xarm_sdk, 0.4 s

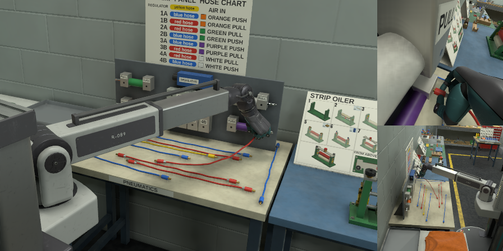R 856 -300 83, 35 31 -89, 14 -95 -27, 0, tips 15 37 104, 19 59 102, 7 32 70, -8 29 64, -17 31 56. Base. Camera -560 -793 719, 80 46 -38, 51 -86 4
arm.set_servo_cartesian([856.4, -300.1, 82.9, -162.8, -22.0, 2.0])
arm.set_gripper_position(0)
arm.move_thumb(15.1, 36.8, 103.7)
arm.move_index(19.0, 58.9, 102.5)
arm.move_middle(6.9, 32.3, 70.1)
arm.move_ring(-7.9, 28.9, 63.9)
arm.move_little(-17.0, 31.1, 56.0)
base.move(0.0, 0.0, 0.0)

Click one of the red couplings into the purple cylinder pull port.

arm.set_servo_cartesian([866.0, -293.6, 82.6, -162.7, -22.0, 2.5])
arm.move_thumb(21.9, 62.6, 82.9)
arm.move_index(25.0, 35.4, 81.9)
arm.move_middle(6.9, 32.4, 69.7)
arm.move_ring(-8.2, 29.2, 62.7)
arm.move_little(-16.4, 31.0, 56.9)
